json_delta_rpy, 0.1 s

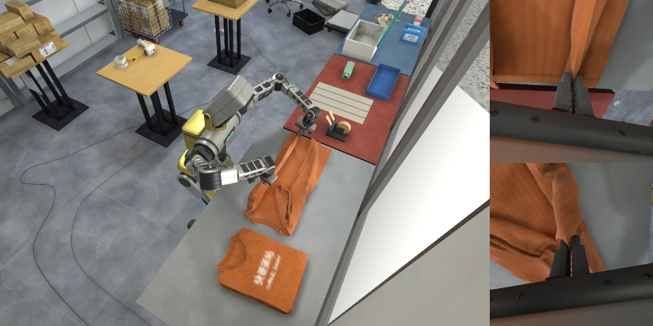R 353 -98 138, -11 21 -97, -95 28 16, 4. L 385 379 31, -28 0 -96, -96 5 28, 4. Base. Camera 622 -901 1391, -26 55 -80, 90 43 1

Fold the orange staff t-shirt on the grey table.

{"right": {"position": {"x": 8.9, "y": 0.5, "z": -4.5}, "rotation": {"roll": 0.5, "pitch": 0.7, "yaw": 0.6}, "grip": 0.00}}
